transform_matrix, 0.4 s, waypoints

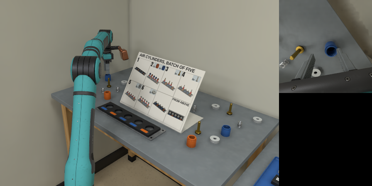R 420 803 78, 0 0 -100, 8 100 0, 56. Base. Camera 12 -708 664, 35 83 -43, 92 -39 1
matrix: -0.997 0.083 -0.005 0.420 0.083 0.997 -0.004 0.803 0.004 -0.004 -1.000 0.078; gripper: 0.056
base: 0.000 0.000 0.000

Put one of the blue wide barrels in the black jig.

matrix: -0.996 0.086 -0.002 0.429 0.086 0.996 0.003 0.812 0.002 0.002 -1.000 0.066
